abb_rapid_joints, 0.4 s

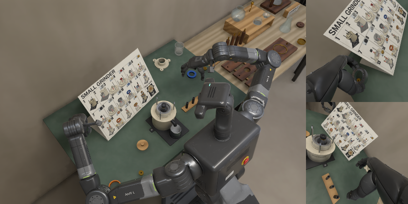R joints 105 70 -64 129 -87 81 -148, 408 -218 1001, 0 0 -100, 87 50 0, 86, tips 15 -4 124, 24 97 125, 6 97 125, -10 40 66, -22 39 59. L joints 68 61 -32 93 79 -82 -7, 556 370 924, 1 0 -100, -89 46 -1, 50, tips 16 -13 124, 24 -78 125, 6 -79 125, -10 -42 56, -22 -42 51. Torso joints 180. Base. Camera -160 529 2078, 44 -37 -82, -65 -76 -1
T_ROB_R: MoveAbsJ [105.4,69.7,-63.6,128.6,-87.1,81.4,-148.3], vmax, fine, tool0;
T_ROB_R: g_MoveTo 86.3;
T_ROB_R: Set_thumb [14.6,-4.1,124.3];
T_ROB_R: Set_index [23.8,96.9,125.4];
T_ROB_R: Set_middle [6.3,97.5,125.5];
T_ROB_R: Set_ring [-9.7,40.3,66.1];
T_ROB_R: Set_little [-21.6,39.0,59.3];
T_ROB_L: MoveAbsJ [68.0,60.8,-32.0,92.8,78.8,-82.1,-6.8], vmax, fine, tool0;
T_ROB_L: g_MoveTo 50.4;
T_ROB_L: Set_thumb [15.7,-12.7,124.5];
T_ROB_L: Set_index [24.0,-77.7,125.2];
T_ROB_L: Set_middle [6.3,-78.6,124.9];
T_ROB_L: Set_ring [-10.0,-42.3,56.2];
T_ROB_L: Set_little [-21.8,-41.7,50.7];
Set_torso [179.5];
Set_base [0.0,0.0,0.0];

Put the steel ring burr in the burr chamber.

T_ROB_R: MoveAbsJ [105.4,69.7,-63.7,128.6,-87.2,81.3,-148.3], vmax, fine, tool0;
T_ROB_R: g_MoveTo 86.9;
T_ROB_R: Set_thumb [14.7,-4.9,124.3];
T_ROB_R: Set_index [23.8,97.1,125.4];
T_ROB_R: Set_middle [6.2,97.7,125.5];
T_ROB_R: Set_ring [-9.8,40.2,65.4];
T_ROB_R: Set_little [-21.4,39.0,59.3];
T_ROB_L: MoveAbsJ [65.3,68.8,-27.8,113.9,84.8,-85.3,8.3], vmax, fine, tool0;
T_ROB_L: g_MoveTo 36.0;
T_ROB_L: Set_thumb [17.0,-36.6,120.3];
T_ROB_L: Set_index [22.8,-66.4,123.3];
T_ROB_L: Set_middle [6.1,-66.3,121.8];
T_ROB_L: Set_ring [-10.5,-41.8,56.8];
T_ROB_L: Set_little [-21.2,-41.3,51.5];
Set_base [0.1,0.1,0.0];
